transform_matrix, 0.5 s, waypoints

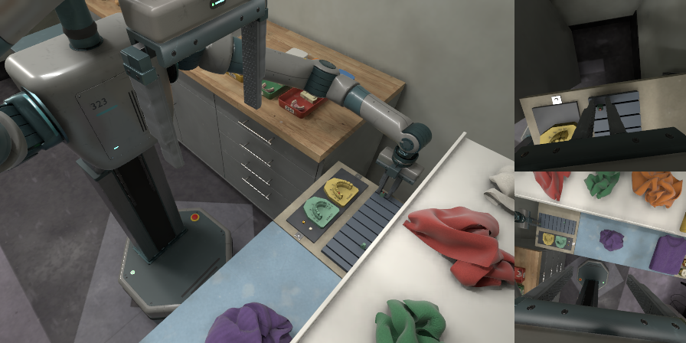R 520 -55 650, 0 0 -100, 0 -100 0, 128. L 677 521 34, 0 0 -100, 100 -8 0, 24. Base. Camera 750 -243 914, -41 48 -77, 76 65 0
right matrix: 1.000 0.000 -0.002 0.520 0.000 -1.000 -0.002 -0.055 -0.002 0.002 -1.000 0.650; gripper: 0.128
left matrix: 0.076 0.997 -0.002 0.677 0.997 -0.076 -0.003 0.521 -0.003 -0.002 -1.000 0.034; gripper: 0.024
base: 0.000 0.000 0.000

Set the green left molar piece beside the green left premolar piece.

right matrix: 1.000 0.000 -0.002 0.521 0.000 -1.000 -0.002 -0.055 -0.002 0.002 -1.000 0.650
left matrix: 0.078 0.997 0.000 0.676 0.997 -0.078 -0.001 0.521 -0.001 0.000 -1.000 0.032; gripper: 0.020
